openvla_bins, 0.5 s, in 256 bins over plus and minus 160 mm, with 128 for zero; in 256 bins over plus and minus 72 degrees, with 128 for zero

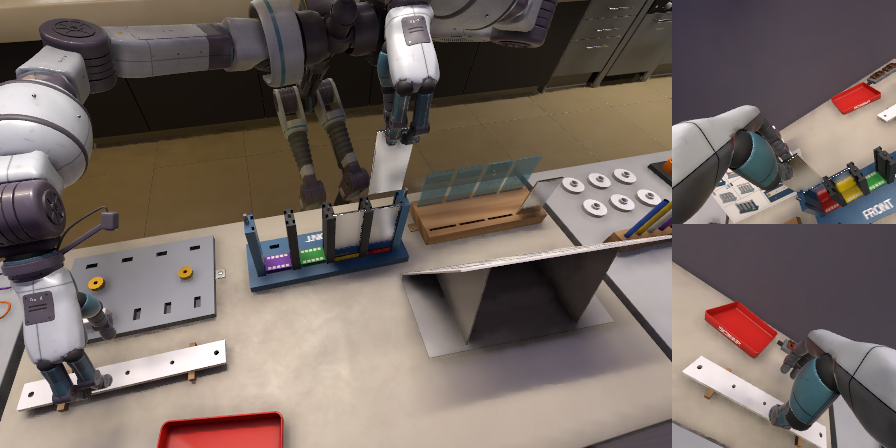R -379 212 549, -1 65 76, 23 74 -63, 59, tips 22 19 153, 30 98 155, 5 98 154. L 97 -150 549, -1 66 75, -24 -73 64, 0, tips 22 -46 153, 30 -66 154, 6 -67 154. Camera 669, 2 -63 -78

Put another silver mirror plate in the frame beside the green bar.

128 128 128 128 128 128 127 128 128 128 128 128 128 128 128 128 56 145 112 128 128 128 0 128 128 128 128 128 128 128 128 128
